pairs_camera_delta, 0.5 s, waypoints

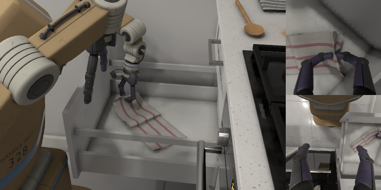R -113 -35 804, -11 82 56, 15 -54 83, 126, tips 0 -74 146, 0 74 147. L -72 24 1362, -18 88 45, -52 -47 71, 1, tips 0 10 130, 0 -7 130. Camera 1245, 0 -84 -55

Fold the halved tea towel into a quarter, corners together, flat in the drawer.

R: position x=+1 y=+0 z=+0 rotation rx=+0.0 ry=+0.3 rz=-0.4 | L: position x=+14 y=-30 z=-47 rotation rx=+0.3 ry=+0.0 rz=+0.1 grip=-1 thumb thumb_x=+0 thumb_y=-2 thumb_z=-1 index index_x=+0 index_y=+3 index_z=-1
